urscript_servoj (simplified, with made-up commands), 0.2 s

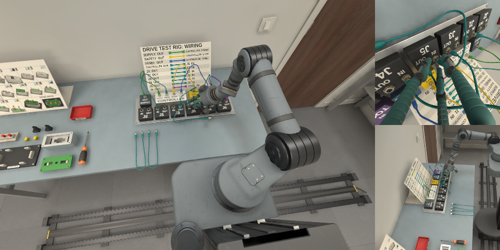R joints 67 -73 72 98 -53 -39 56, 584 52 76, 35 53 -77, -50 80 33, 34. Torso joints 892. Base. Head -8 62. Camera 5 160 907, 46 -7 -88, -14 -99 0
servoj([1.1669, -1.2743, 1.2491, 1.7059, -0.9242, -0.6791, 0.9846])
rq_move(188)
set_torso([0.892])
set_base([0.000, 0.000, 0.0000])
set_head([-0.1407, 1.0824])

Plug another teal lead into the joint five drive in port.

servoj([1.2045, -1.3238, 1.1262, 1.8016, -0.9645, -0.5870, 0.8990])
set_base([0.000, 0.000, -0.0001])
set_head([-0.1427, 1.0819])
